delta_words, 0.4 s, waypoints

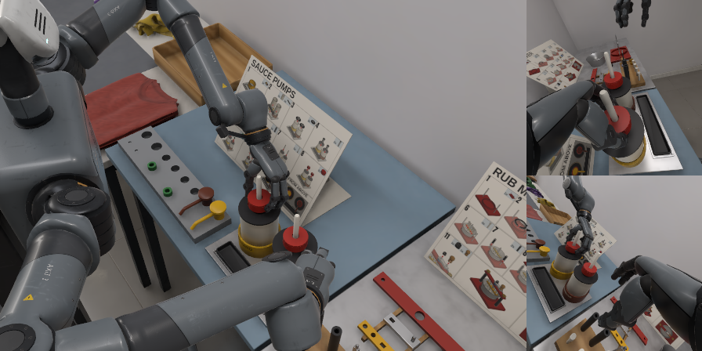R 73 824 482, 3 96 27, 41 -26 88, 73, tips 16 2 123, 28 91 125, 6 91 124, -13 40 66. L -9 927 773, -23 93 -29, -78 0 63, 48, tips 17 -12 123, 26 -76 124, 6 -77 124, -14 -43 56. Base. Camera 1967, 0 74 68, 100 0 0

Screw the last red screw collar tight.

R away 2 tipaway 0 close 1t500500500i501500500m500500500r500500500 L left 1 down 1 away 2 cw 13 close 15t500484498i499508499m500508498r500500500 B500500500
